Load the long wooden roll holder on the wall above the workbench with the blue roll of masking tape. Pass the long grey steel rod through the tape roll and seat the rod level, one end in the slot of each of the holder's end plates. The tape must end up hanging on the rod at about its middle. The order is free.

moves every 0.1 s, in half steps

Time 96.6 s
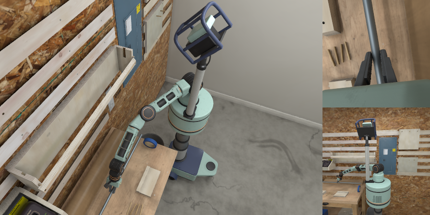C552 R436884361483587453406500535017e488801468

R501448502e500450500
R500444500e501446502
R503450501e498450501
R501452502e498452501
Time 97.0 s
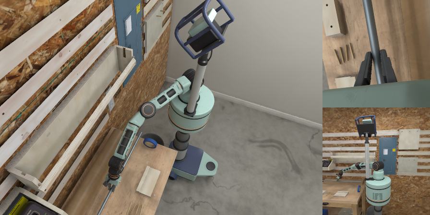C552 R436875361483587453406500535017e488792468

R501454502e499454503
R500452500e501456502
R500454500e501456502
R500460500e501462502
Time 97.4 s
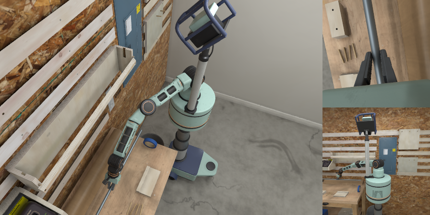C552 R436868361483587453406500535017e488785468

R501470502e502470499
Re503484496
hold
hold
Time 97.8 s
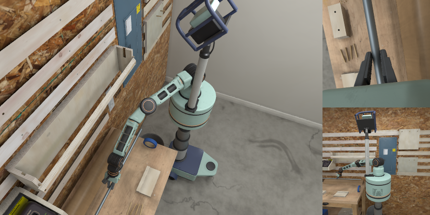C552 R436866361483587453406500535017e489782468

hold
hold
hold
R500494491499502507500
